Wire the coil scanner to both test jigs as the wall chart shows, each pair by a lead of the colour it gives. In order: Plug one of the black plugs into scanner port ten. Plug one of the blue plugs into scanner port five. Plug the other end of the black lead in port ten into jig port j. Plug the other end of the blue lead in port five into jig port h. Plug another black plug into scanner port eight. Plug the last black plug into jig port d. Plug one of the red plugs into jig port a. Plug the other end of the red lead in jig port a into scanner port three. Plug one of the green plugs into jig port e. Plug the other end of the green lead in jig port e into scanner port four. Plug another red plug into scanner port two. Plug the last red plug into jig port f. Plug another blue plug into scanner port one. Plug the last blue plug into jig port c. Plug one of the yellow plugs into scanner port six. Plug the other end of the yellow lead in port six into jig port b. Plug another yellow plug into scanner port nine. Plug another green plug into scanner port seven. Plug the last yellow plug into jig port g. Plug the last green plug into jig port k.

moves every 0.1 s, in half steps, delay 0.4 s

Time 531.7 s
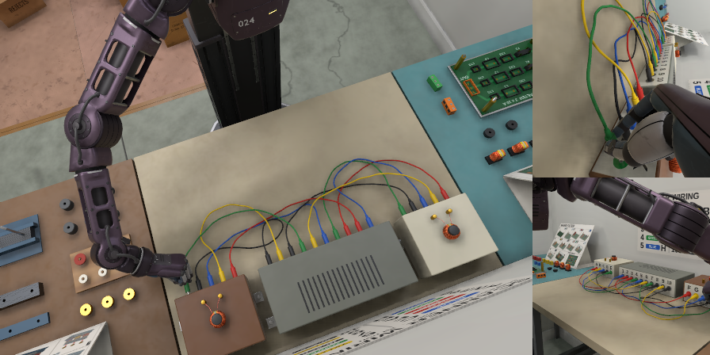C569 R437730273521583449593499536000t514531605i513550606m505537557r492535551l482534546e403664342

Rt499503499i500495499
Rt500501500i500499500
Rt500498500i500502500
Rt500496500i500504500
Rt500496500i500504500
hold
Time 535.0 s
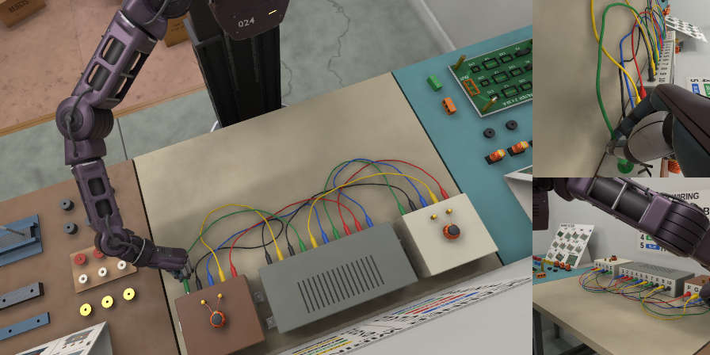C569 R437732275519579442595500531000t513531605i513546606m505537562r492534555l482533550e398665348

R503496496m500500497r500500498
R506494493t501510497m500500497r500500498l500500498
R506492488i501489496
R505494487t500511497i501488496m500500498r500501498l500501498
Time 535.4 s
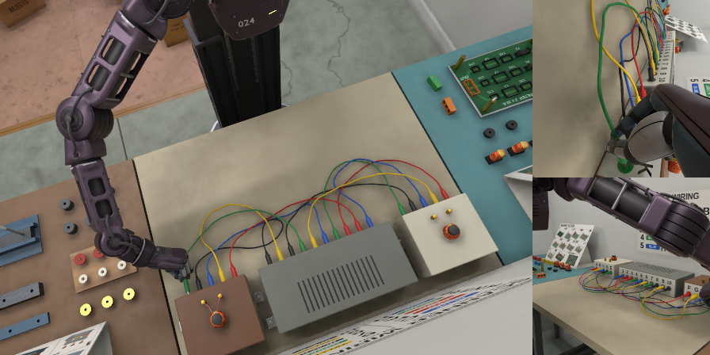C569 R437732275519579442595500531000t513532605i514546606m505537558r492533552l482533547e398665348

R505496487t500512496i501487495m500501498
R506498488t500513496i502487495r500501498
R507498488l500501499
R508498485m500500499r500501499
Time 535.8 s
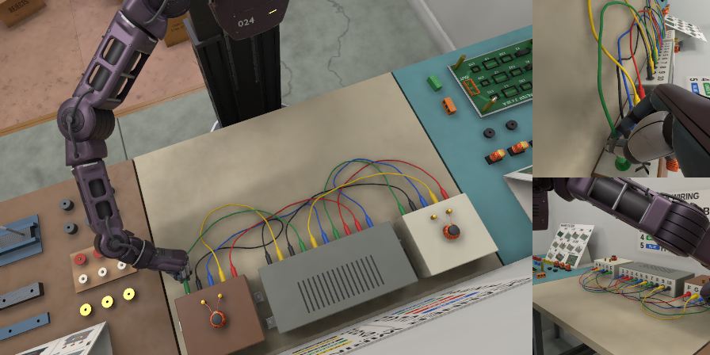C569 R437731274520579442595500532000t514533605i514546606m506537555r492533550l482533545e399665347

R508496483
R508496481
R508498481r499501499l500500499
R509496482
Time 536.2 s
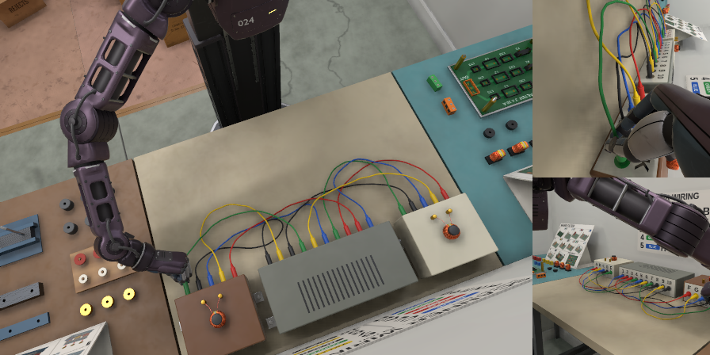C569 R437731273520579442595500532000t515533605i514544606m505538553r492534548l482534544e400665346

hold
hold
R506496488
R505496491
